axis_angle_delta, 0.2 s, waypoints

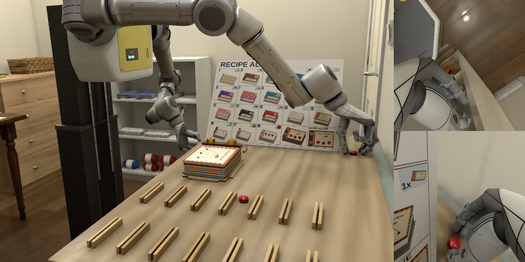R 835 -13 869, 0 0 -100, 97 26 0, 29, tips 15 28 135, 26 73 135, 7 73 136, -11 43 71. L 275 232 752, 94 0 -34, 34 1 94, 14, tips 16 -36 134, 25 -66 136, 6 -66 135, -11 -67 131. Base. Camera 785 -1104 1198, -36 90 -25, 93 37 -4

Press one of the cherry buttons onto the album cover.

right position: 0.0 0.1 -0.2; rotation: 0.67 -0.26 0.70 0.1; gripper: 2.9; thumb: 0.0 0.0 -0.1; index: 0.0 0.0 0.0; middle: 0.0 0.0 0.0; ring: 0.0 0.0 0.0
left position: 0.0 0.0 0.0; rotation: 0.71 0.70 0.09 0.1; gripper: 1.4; thumb: 0.0 0.0 0.0; middle: 0.0 0.0 0.0
base: 0.0 0.0 0.0
